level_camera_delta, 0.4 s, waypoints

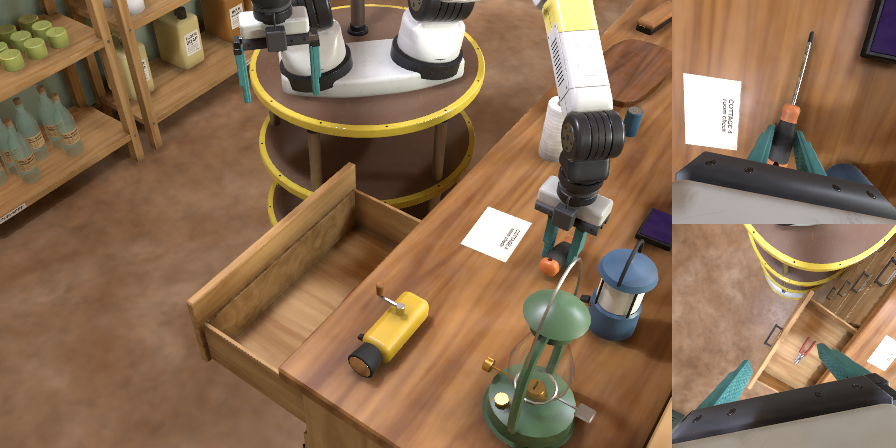R -118 698 1070, 1 100 -1, 99 -1 14, 110. L 367 925 870, 0 100 0, 78 0 -62, 33. Camera 1144, -2 69 72, 100 3 0

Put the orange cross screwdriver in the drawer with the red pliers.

R467537507487488493487 L470439510500500500467
